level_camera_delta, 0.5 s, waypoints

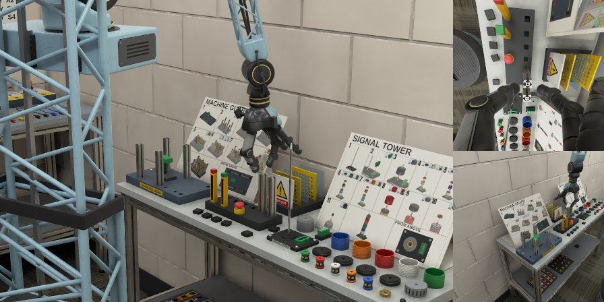R 109 622 2048, 7 100 5, 76 -8 65, 33, tips 0 -29 176, 30 123 159, 0 27 178, -30 123 159. Camera 802, 0 28 96, 100 0 0

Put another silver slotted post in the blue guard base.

R500534500501500499487t500507500i500502498m500493500r500502498
